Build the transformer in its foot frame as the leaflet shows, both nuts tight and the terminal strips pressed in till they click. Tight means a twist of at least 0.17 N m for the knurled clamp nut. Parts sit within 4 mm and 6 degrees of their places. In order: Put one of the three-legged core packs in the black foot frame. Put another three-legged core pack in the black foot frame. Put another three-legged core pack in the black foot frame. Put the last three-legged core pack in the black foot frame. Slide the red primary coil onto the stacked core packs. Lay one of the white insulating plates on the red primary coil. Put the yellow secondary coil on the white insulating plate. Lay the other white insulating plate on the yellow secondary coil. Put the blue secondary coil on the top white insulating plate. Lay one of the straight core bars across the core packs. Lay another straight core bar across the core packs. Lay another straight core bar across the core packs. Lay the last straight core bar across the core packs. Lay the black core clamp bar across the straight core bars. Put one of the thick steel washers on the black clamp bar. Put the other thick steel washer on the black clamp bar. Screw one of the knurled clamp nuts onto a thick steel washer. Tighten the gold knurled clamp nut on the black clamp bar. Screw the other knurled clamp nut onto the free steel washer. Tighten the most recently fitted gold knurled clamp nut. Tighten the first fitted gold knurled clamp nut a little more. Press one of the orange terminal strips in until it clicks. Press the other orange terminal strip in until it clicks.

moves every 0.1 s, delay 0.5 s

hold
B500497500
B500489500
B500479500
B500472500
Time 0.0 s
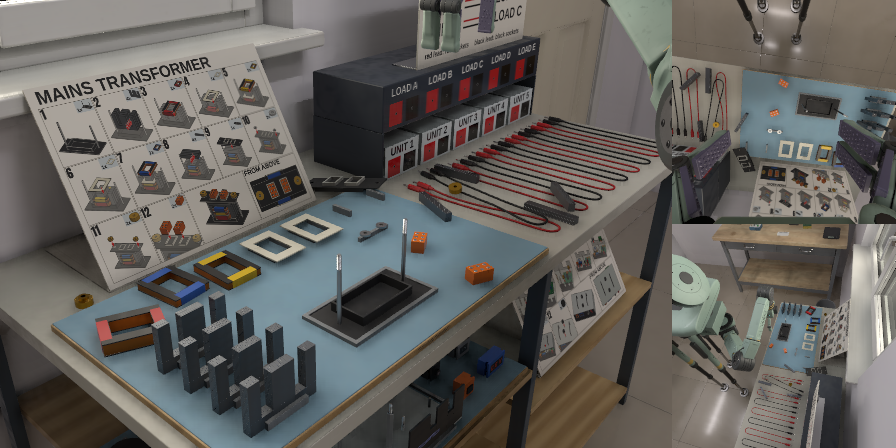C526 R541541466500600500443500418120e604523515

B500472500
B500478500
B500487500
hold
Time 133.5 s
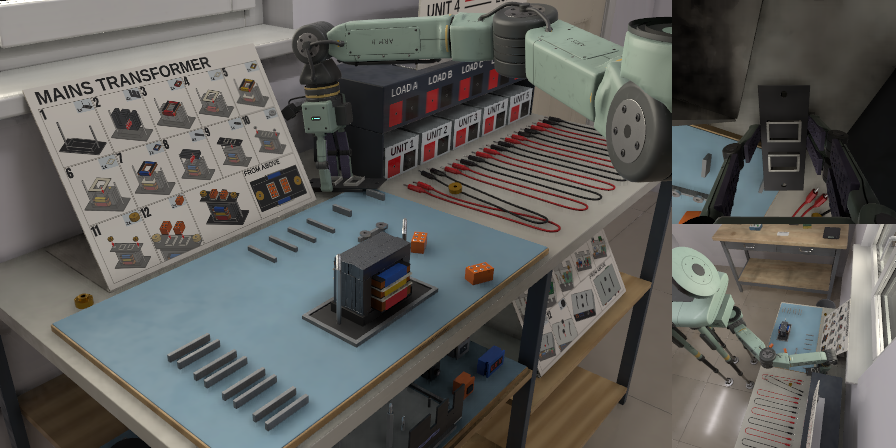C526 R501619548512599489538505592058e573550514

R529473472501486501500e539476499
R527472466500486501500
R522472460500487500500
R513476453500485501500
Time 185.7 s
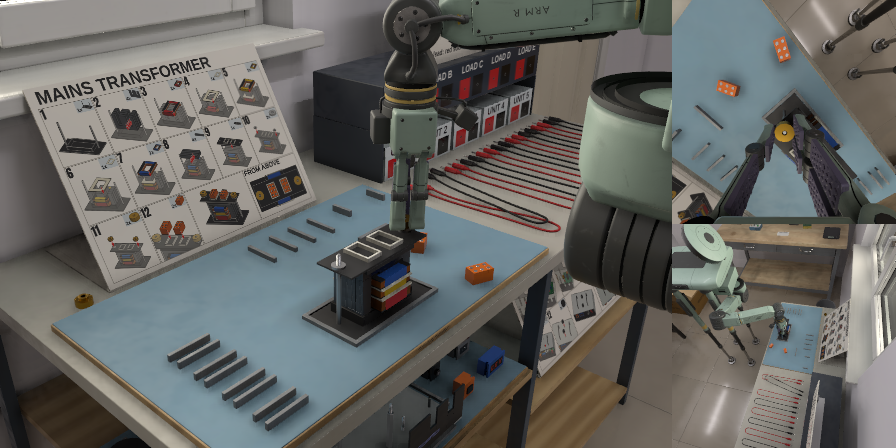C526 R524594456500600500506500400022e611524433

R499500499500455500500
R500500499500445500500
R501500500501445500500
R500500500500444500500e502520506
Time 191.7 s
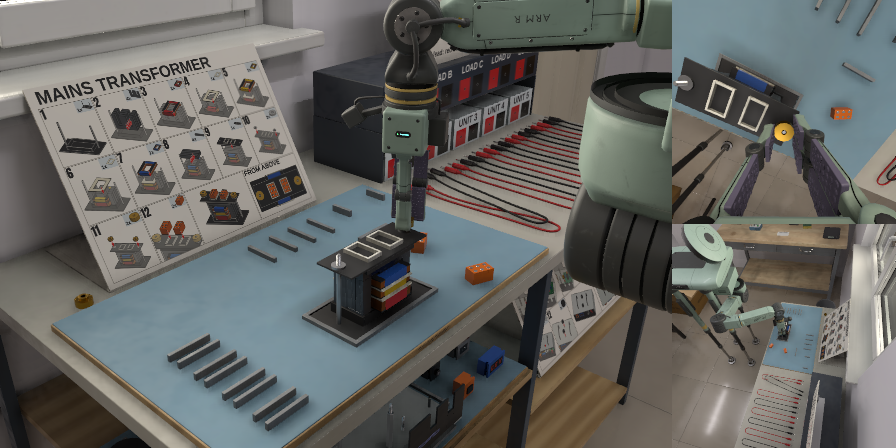C526 R524594456500600500539500592022e612529435

R499501501501556500500e500500500
R499501501500557500500
R500501501500557500500e500504501
R500501501500557500500e501503501
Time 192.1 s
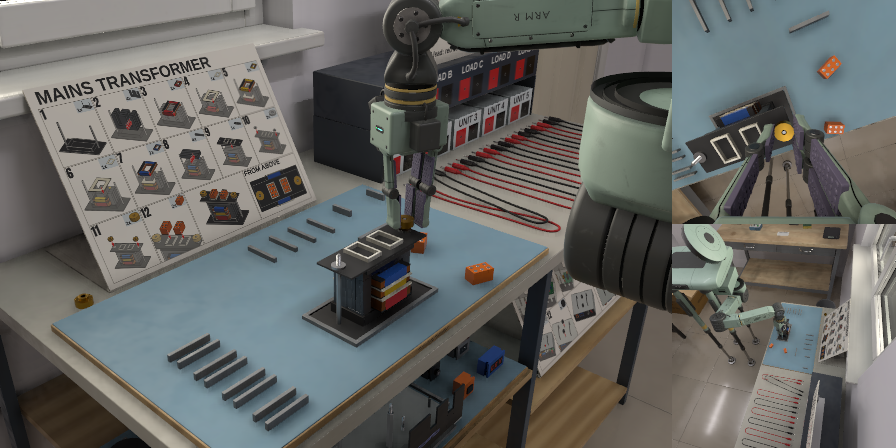C526 R524594456500600500594500533022e611527434

R500501501500556500500
R501501501500557500500
R501501501500554500500e498490496
R501501501500534499500
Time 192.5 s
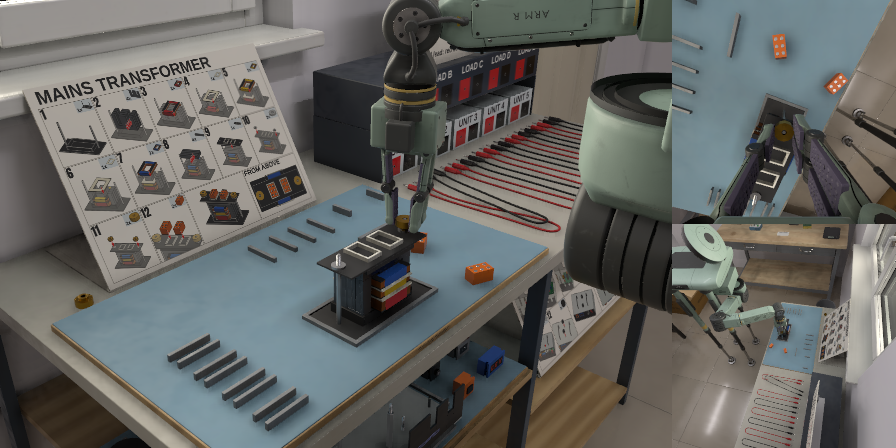C526 R524594456500600500588500453022e611527434

Re500502501
hold
hold
R501500500500500500515
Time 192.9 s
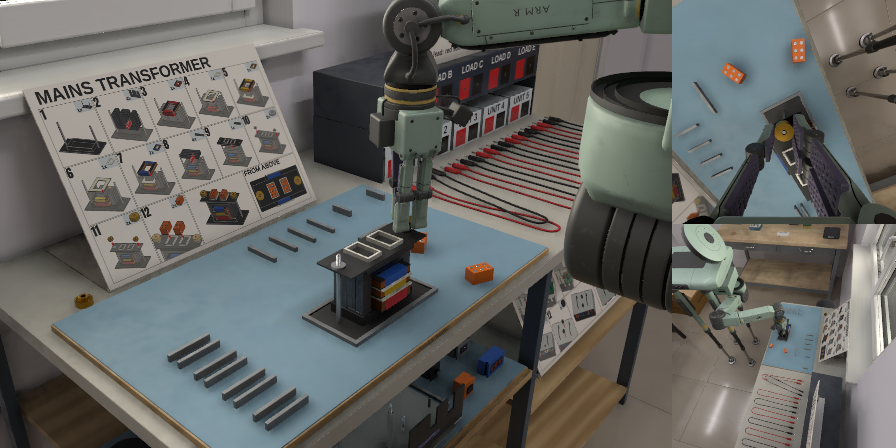C526 R524594456500600500524500403022e611523433

R500499500501496500509
R500498501501476500500
R500499500500455500500
R500500500500446499500
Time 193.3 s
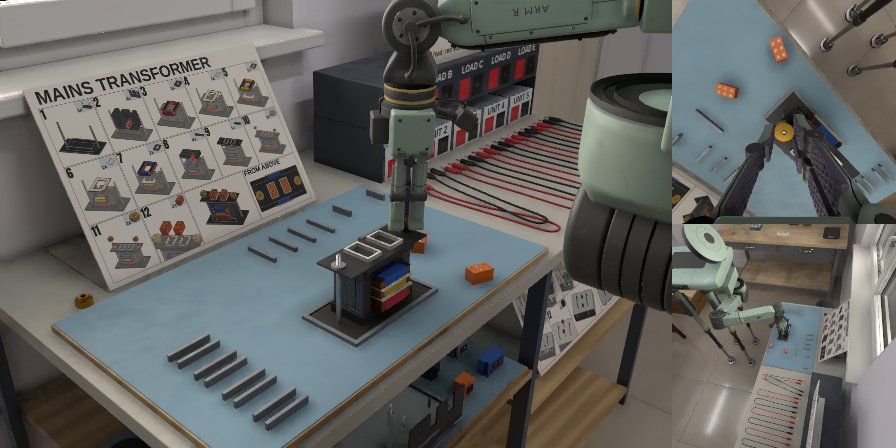C526 R524594456500600500505500400022e611523433

R500500500500443499500e501521508
R500500499500444500500
R500501500500444500500
R500500500500444500500
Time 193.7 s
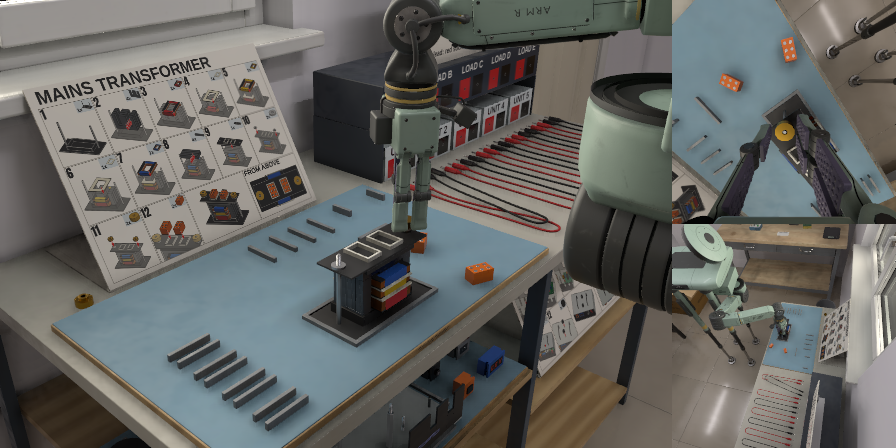C526 R524594456500600501527501404032e611524433

R500500500500444500500
R501501500500445500500
R501501500500444499500
R500500500500444500500e497518505
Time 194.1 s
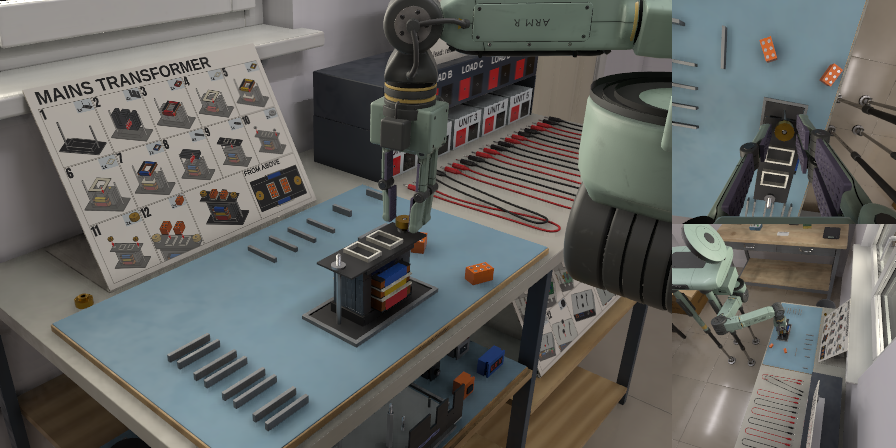C526 R524594456500600500590500456032e612533436

R500500500500443500500
R500500500500444500500
R500500500500443500500
R500500500500444500500e501496499
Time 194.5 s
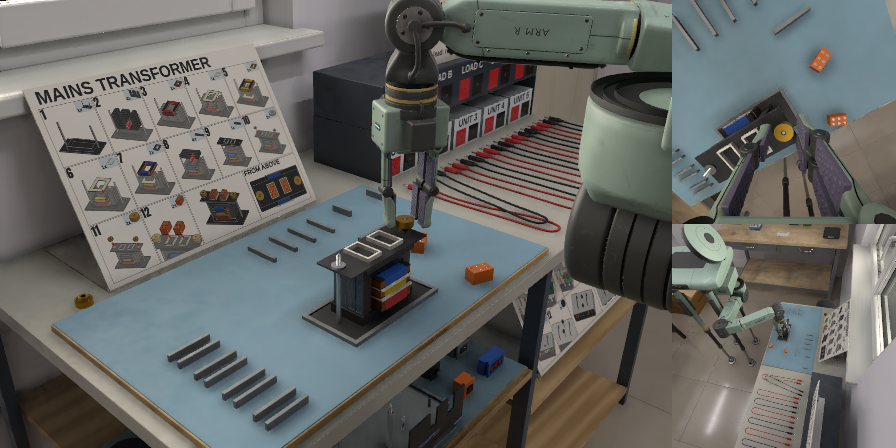C526 R524594456500600500593500536032e613539437

R500500500500444500500
R500500500500444500500
R500500500500443500500e499504501
R500500500500443500500e501491498
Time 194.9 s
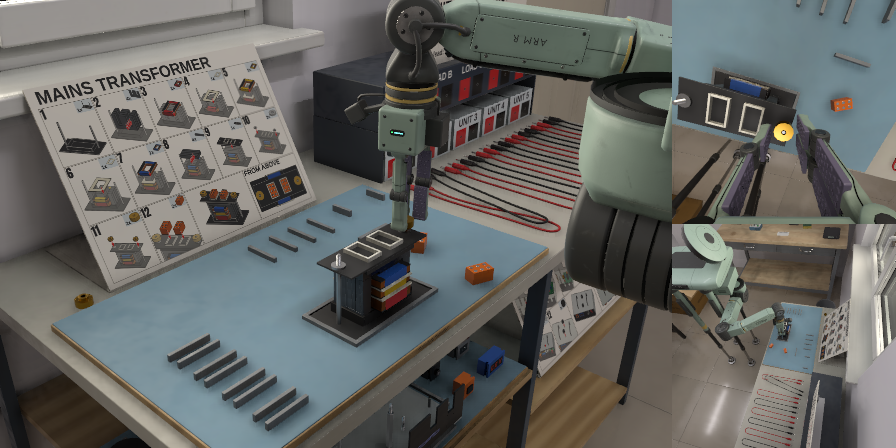C526 R524594456500600500535500594032e612546439

R500500500500443500500
R500500500500443500500
R500500501500445500500e500499500
R500500500500444500500e499492499
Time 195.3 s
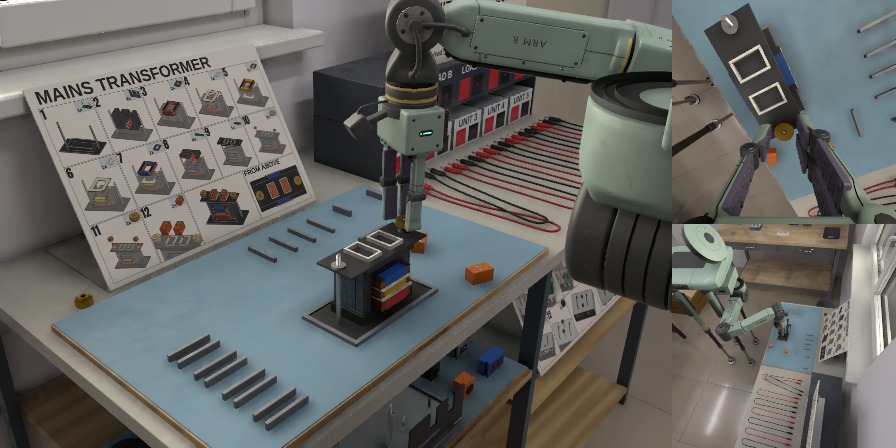C526 R524594456500600500455500589032e612547439

R500500500500444500500
R499500500500443500500
R499500501500444500500
R500500500500445500500
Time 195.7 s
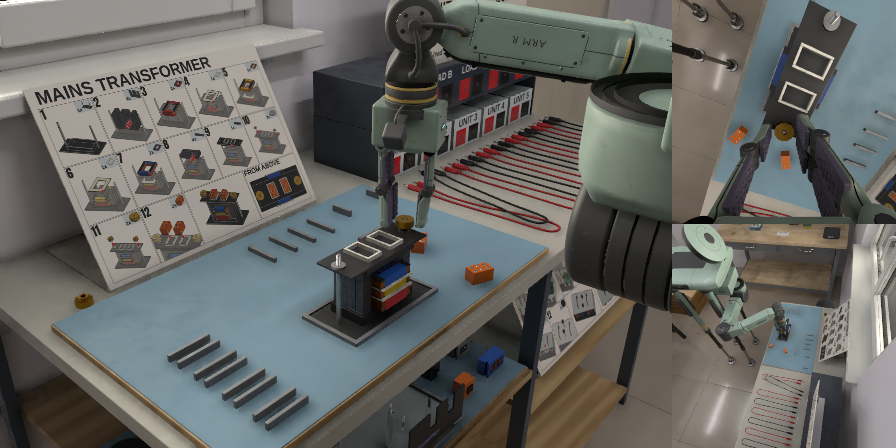C526 R524594456500600500403500525032e612547439

R501500499500448500500
R500500499500467500500
R500500500
R500500500500498500500
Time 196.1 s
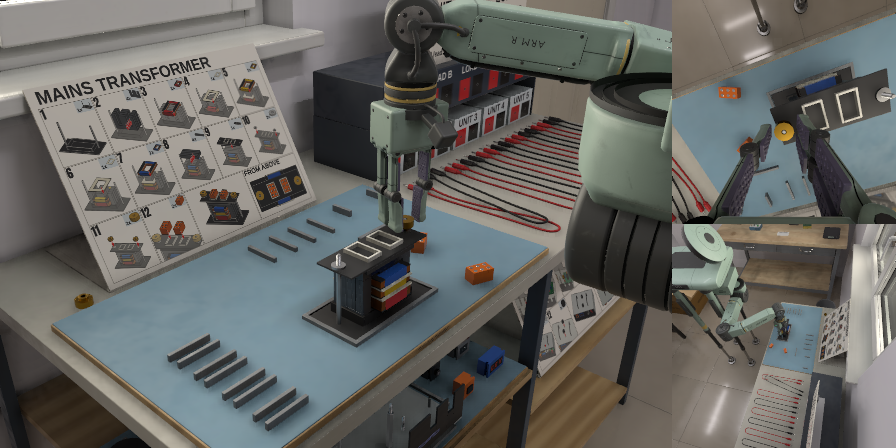C526 R524594456500600500416500445032e612548440

R500500500500500500485
hold
hold
hold
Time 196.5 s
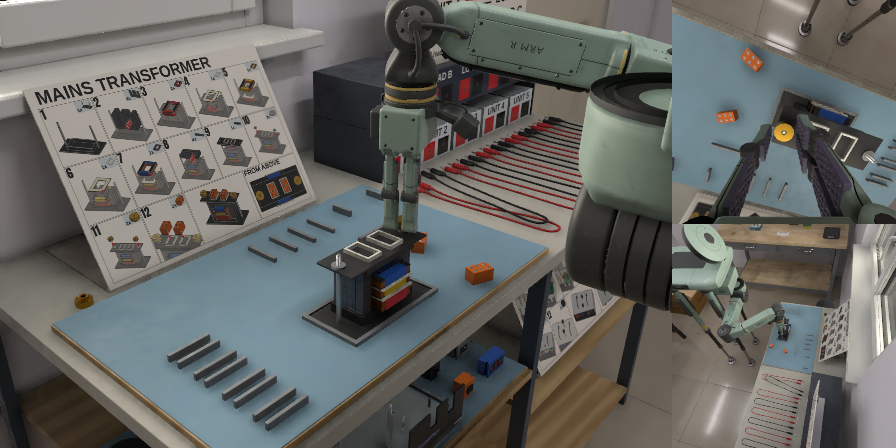C526 R524594456500600500462500407032e611552440

hold
hold
R500500500500504500493
R500500500500523500504
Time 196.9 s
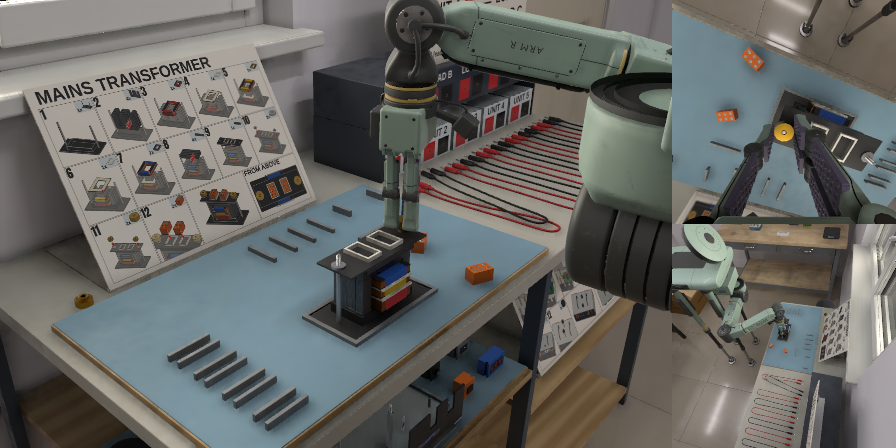C526 R524594456500600500463500407023e611552440

R499500500500544500500e503473495
R500500500500555500500e504463492
R500500501501556500500
R500500501501557500500
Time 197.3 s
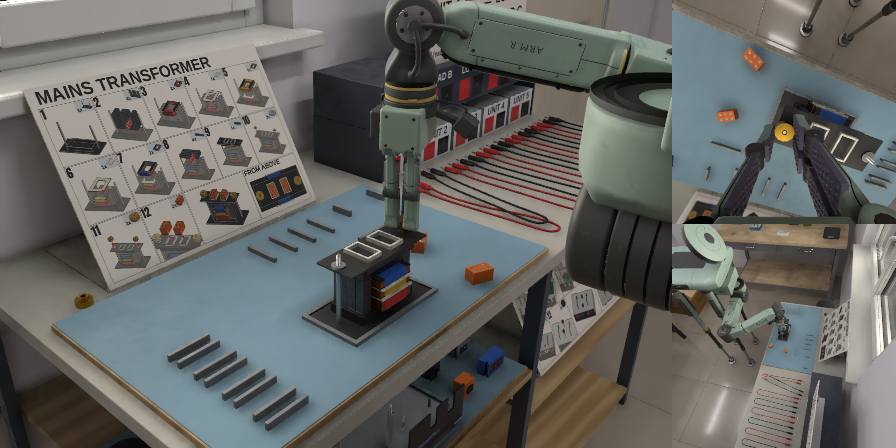C526 R524594456500600500462500407023e611552440

R499501500500557500500
R499501500500556500500
R499501501501556500500e499491498
R499501501501556500500
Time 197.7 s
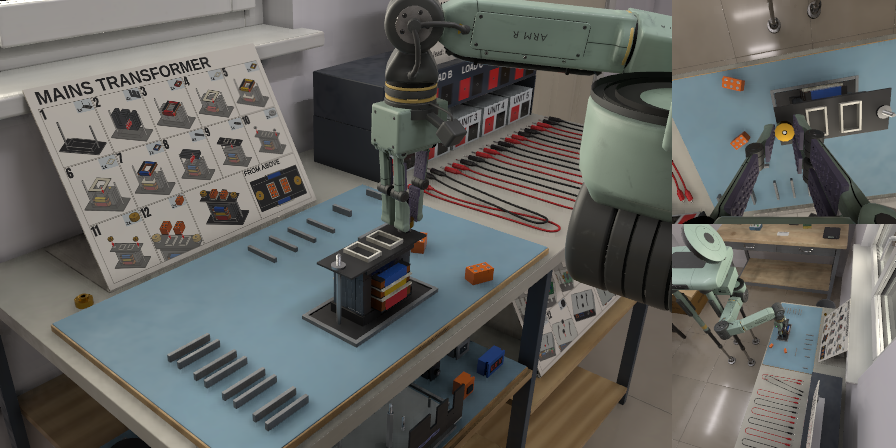C526 R524594456500600500415500448022e612543439

R499501501500555500500
R499500501500556500500
R499500501501557500500
R499500501501556500500
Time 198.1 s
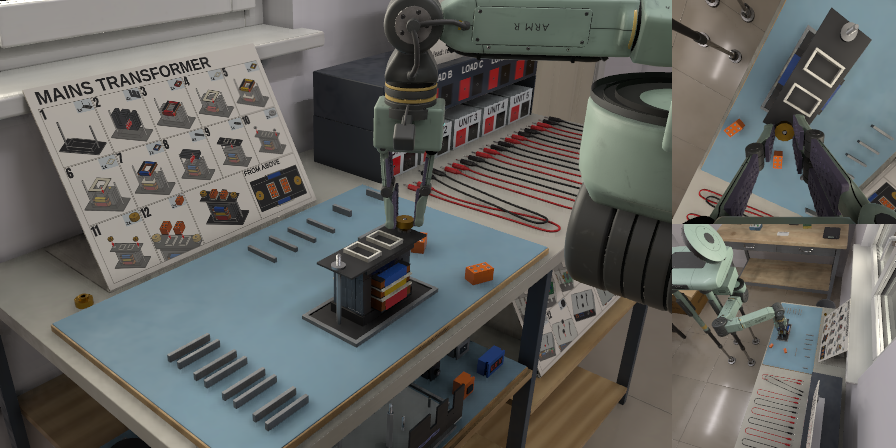C526 R524594456500600500404500529022e612536437

R499501501501556500500e499493498
R499501501501557500500e501505502
R499501501501556500500e502506502
R500501501501556500500e501499499
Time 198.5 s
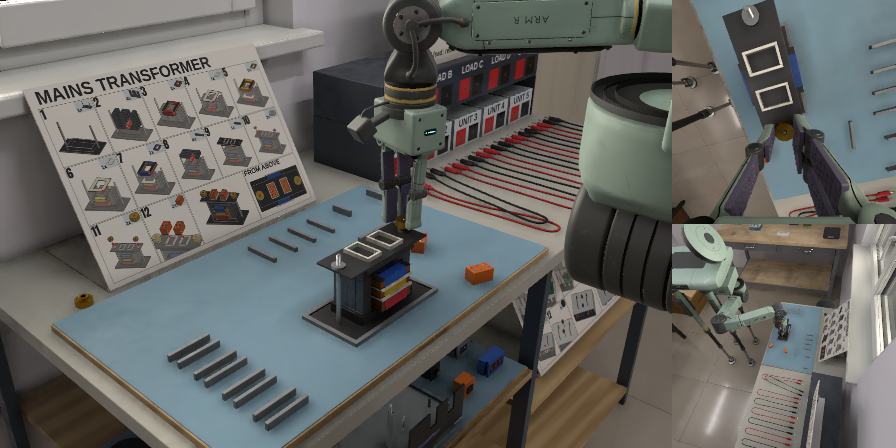C526 R524594456501600499457501590022e612531435

R500501501501556500500e501503500
R500501501501556500500
R500501501501557500500e500500500
R500501501501557500500e500502501
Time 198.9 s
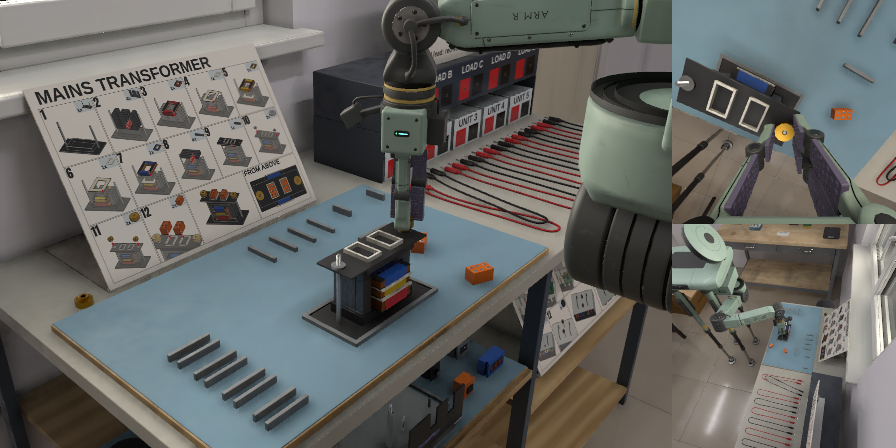C526 R524594456501600499538500592022e611527435

R500501501500557500500e499501501
R500501501500556500500e500503501
R500501501500556500500
R500500501500557500500e499499500
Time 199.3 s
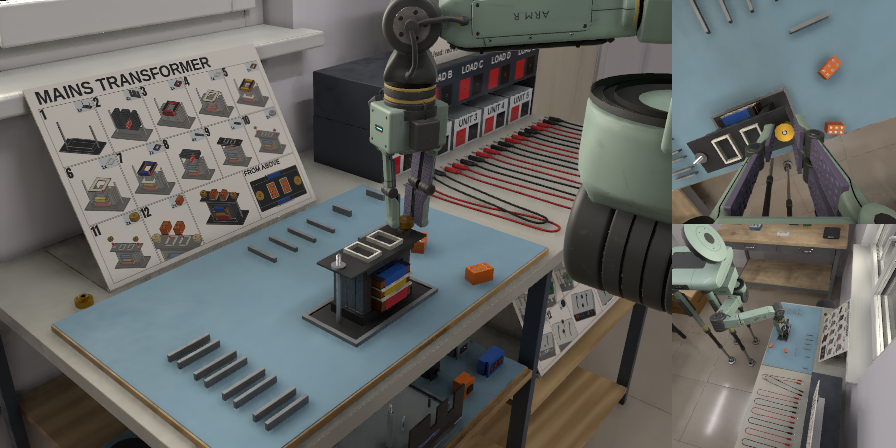C526 R524594456500600500594500534022e611527434

R500500501500557500500e500502501
R500500501500556500500
R500500501500553500500e496488497
R499500501500534500500
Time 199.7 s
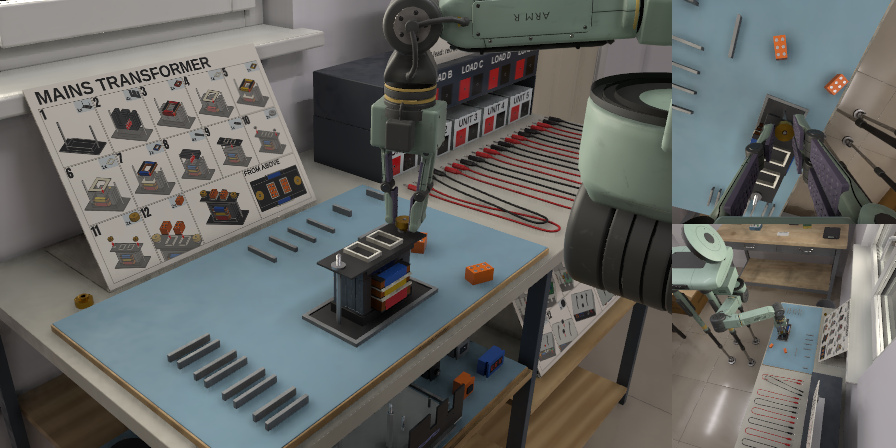C526 R524594456500600500588500453022e612528434

hold
R499500501500502500500
hold
R500500500
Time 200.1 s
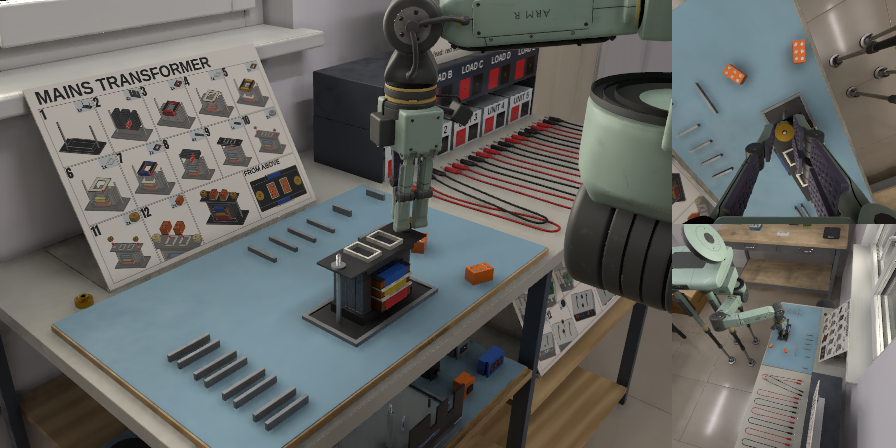C526 R524594456500600500525500403022e611526434

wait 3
R500500500500500500514
R500500500500500500509
hold
hold
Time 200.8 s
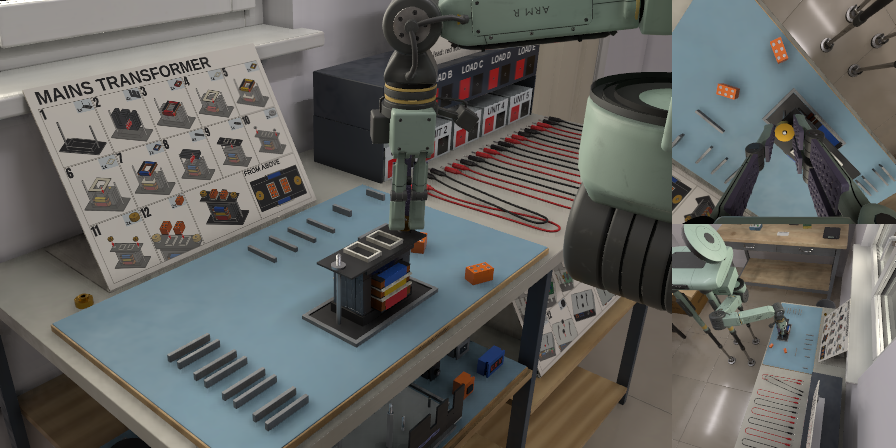C526 R524594456500600500504500400022e611524433

hold
R497492499
R493483498500499500500
R489483498500492500500
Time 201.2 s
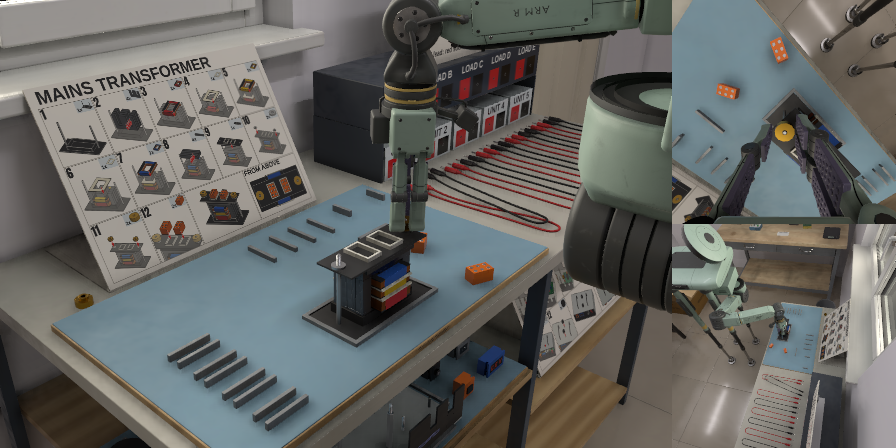C526 R524594456500600500504500400032e611524433

R486489497500483500505
R483493497500474500500
R479494497500467501500
R472497496499464501500
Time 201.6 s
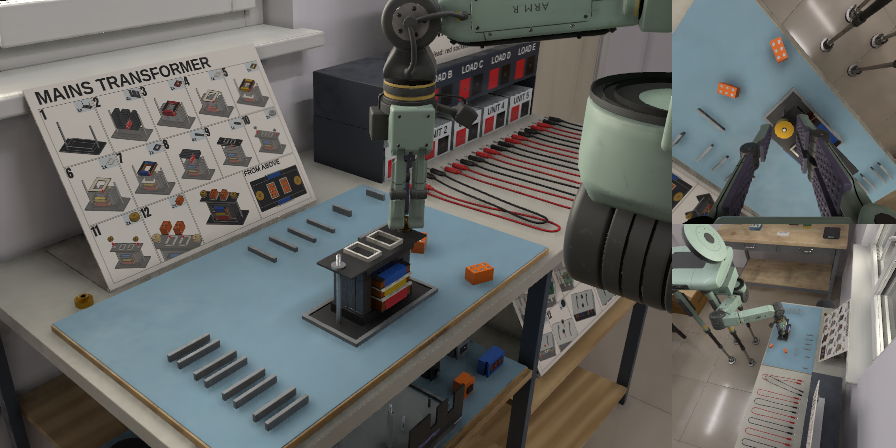C526 R523592456500600500505500400032e611523433

R466500494499465500500e471513521
R463504493500464500500e467514521
R465507493500464501500e469514518
R471507494500465501500e474513514
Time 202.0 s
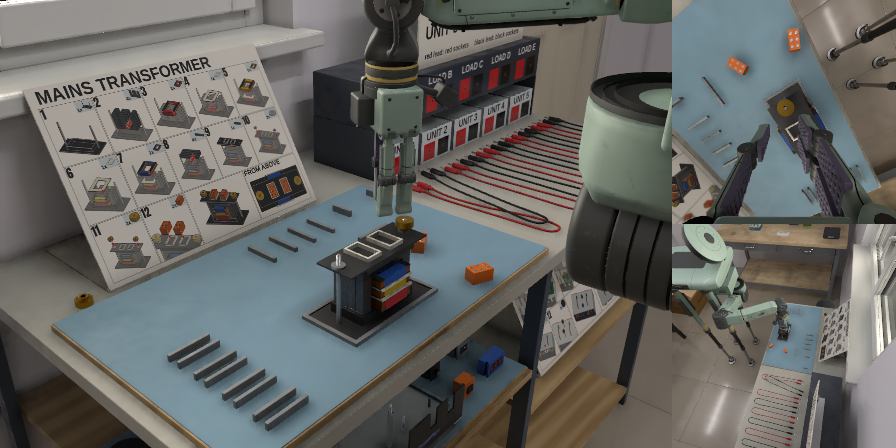C526 R517587455500600500534500406037e606522436

R476505495500464501500e477512511
R480504496500464500500e480514510
R480505496499463500500e479513509
R479507496499464500500e478512508
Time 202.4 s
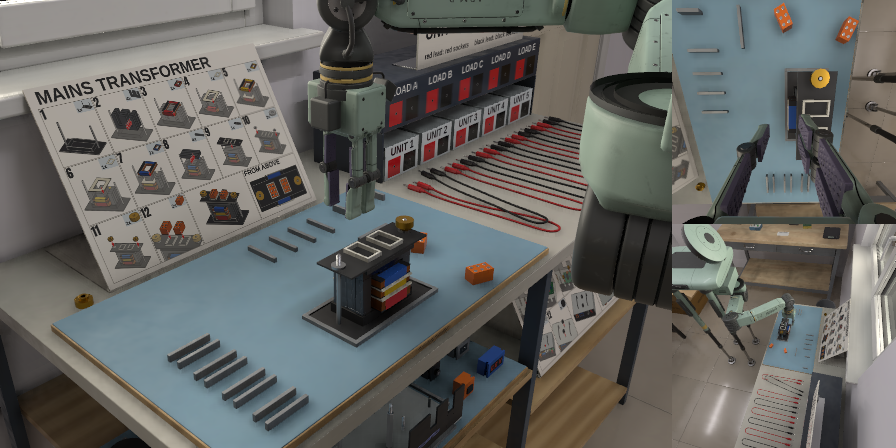C526 R502588452500600499577500436037e594528444

R478508496499463501500
R477507495499464501500
R476507496500464500500
R475507496500464500500
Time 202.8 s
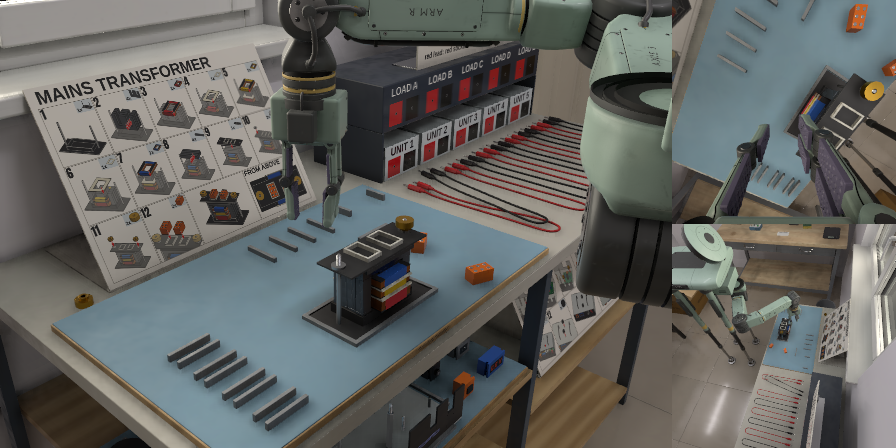C526 R492590450500600498599500485037e583533449

R473507494500463500500
R473507494500463500500
R474507495500463500500
R475508495500464500500
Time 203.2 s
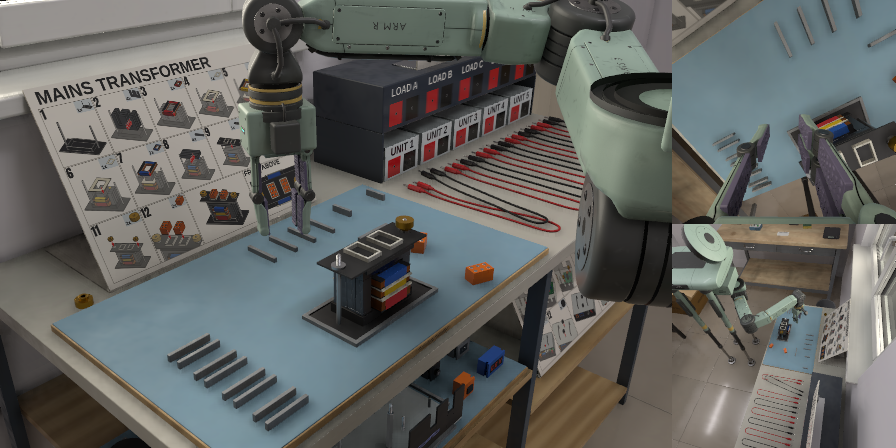C526 R483593448501600496592500538037e573539453

R473508494500463500500
R472509493500463500500
R472509494500463500500
R474508495500463500500
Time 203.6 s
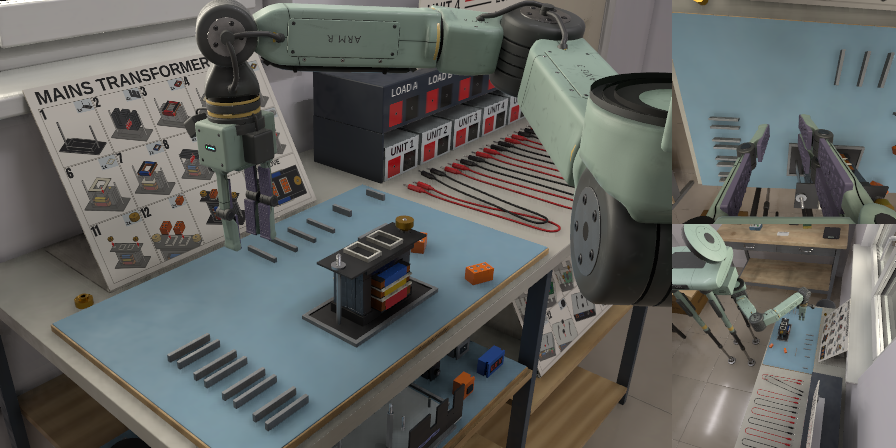C526 R472596446503600497564500577037e560542454

R475507495500463500500
R476507494500463500500
R476506495501464500500
R477506496501463500500
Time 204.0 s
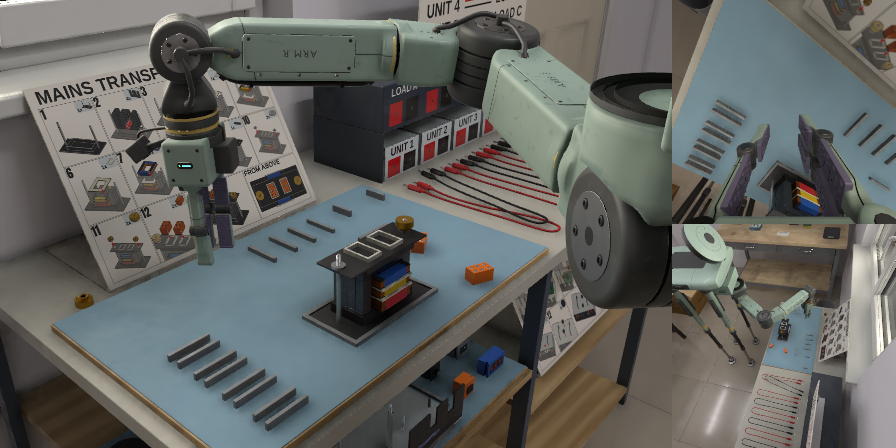C526 R460600443505600499508500600037e548545453

R478507496501463500500
R480507497501463500500
R481506498500463500500
R478506499500463500500
